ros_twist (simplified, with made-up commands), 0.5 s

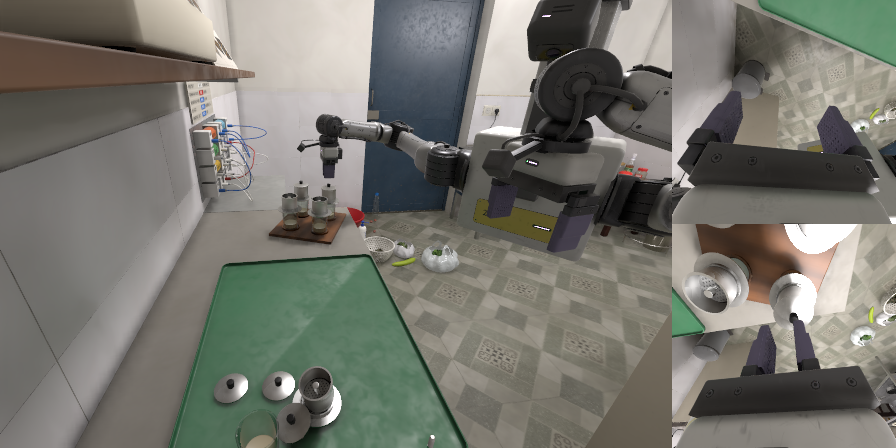R 118 -634 1004, 0 0 -100, -63 -78 0, 25. L 474 71 1154, 0 0 -100, -52 -86 0, 94. Base. Camera 940 123 1329, -68 -59 -43, -66 75 2

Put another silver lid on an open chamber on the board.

right_twist: {linear: {x: 0.151, y: 0.107, z: 0.020}, angular: {x: 0.00, y: 0.00, z: 0.00}}
right_gripper: {position: 0.030}
left_twist: {linear: {x: 0.000, y: 0.000, z: 0.000}, angular: {x: 0.00, y: 0.00, z: 0.00}}
left_gripper: {position: 0.094}
cmd_vel: {linear: {x: 0.000, y: 0.000}, angular: {z: 0.000}}
